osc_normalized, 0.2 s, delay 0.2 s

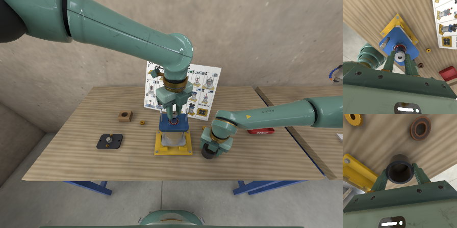R 396 -180 37, 0 0 -100, -50 -87 0, 65. L 451 -10 228, -1 0 -100, 57 -82 -1, 27. Base. Head 0 48. Camera 163 0 546, 67 0 -74, 0 -100 0

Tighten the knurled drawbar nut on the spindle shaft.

[0.000, 0.000, 0.000, 0.000, 0.000, 0.000, 0.00, -0.002, 0.002, -0.001, 0.000, -0.007, -0.670, 1.00, 0.000, 0.000, 0.000, 0.000, 0.000]
